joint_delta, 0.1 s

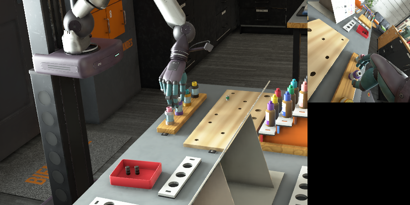R joints -20 42 -21 105 -35 42 122, 507 -83 68, 2 0 -100, 1 -100 0, 42, tips 15 17 124, 23 75 125, 6 75 125, -10 40 62, -22 40 56. Torso joints 681. Base. Camera 1266 -1505 733, -48 79 -38, 87 49 -8

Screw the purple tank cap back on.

R462463432613279255444499t500501500i500500500m500500500r500501503l500500501 B500500500
